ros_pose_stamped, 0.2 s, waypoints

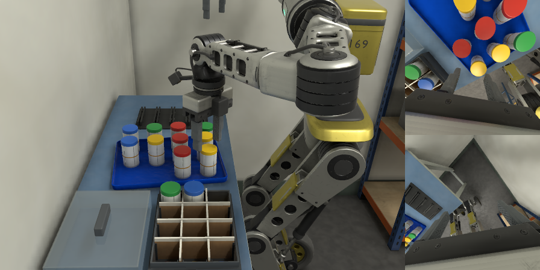R 331 -304 267, 0 0 -100, -34 -94 0, 110. L 277 310 104, 0 1 -100, -59 -81 -1, 54. Base. Camera 191 1054 533, 11 -87 -48, -99 -13 1
right_pose: {position: {x: 0.3310, y: -0.3043, z: 0.2671}, orientation: {x: 0.985, y: -0.174, z: -0.001, w: 0.001}}
right_gripper: {position: 0.1100}
left_pose: {position: {x: 0.2771, y: 0.3096, z: 0.1043}, orientation: {x: -0.951, y: 0.310, z: 0.001, w: 0.004}}
left_gripper: {position: 0.0544}
base: {forward: 0.0000, left: 0.0000, turn_left: 0.000}

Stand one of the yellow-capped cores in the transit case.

right_pose: {position: {x: 0.3309, y: -0.3041, z: 0.2672}, orientation: {x: 0.985, y: -0.174, z: -0.001, w: 0.001}}
left_pose: {position: {x: 0.2767, y: 0.2956, z: 0.0874}, orientation: {x: -0.951, y: 0.310, z: 0.000, w: 0.002}}
base: {forward: -0.0002, left: 0.0000, turn_left: 0.000}
